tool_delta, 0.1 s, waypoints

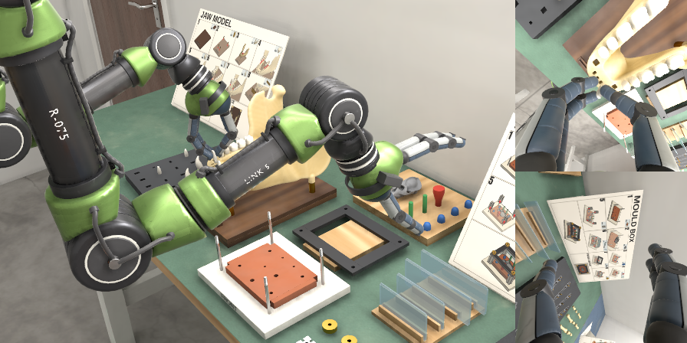R 216 548 883, 81 48 34, 41 -87 27, 126, tips 0 -75 146, 12 74 147, -12 74 147. L -151 637 1228, 0 100 0, 99 0 -12, 1, tips 0 7 143, 12 -13 146, -12 -10 145. Base. Camera 809, -5 49 87, 100 10 0

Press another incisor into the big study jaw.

R501500500501501500500t500500500i500500500m500500500 L504500504507496504499t500496498i500500500m500505498 B500500500
